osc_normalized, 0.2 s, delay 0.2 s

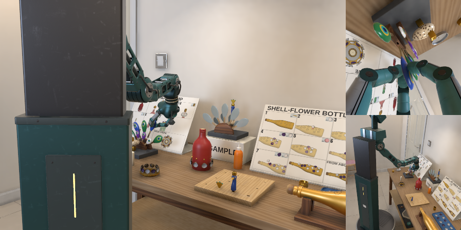R 619 -174 150, 45 53 -72, 6 79 61, 3, tips 0 -6 150, 14 8 152, -6 4 151. Base. Camera -810 -168 424, 99 -6 -16, -6 -100 2

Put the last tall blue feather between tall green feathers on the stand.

[0.008, 0.003, -0.031, -0.008, -0.004, 0.019, 1.00, 0.000, 0.000, 0.000, 0.000, 0.000, 0.000, 0.000, 0.000, 0.000, 0.000, 0.000, 0.000]
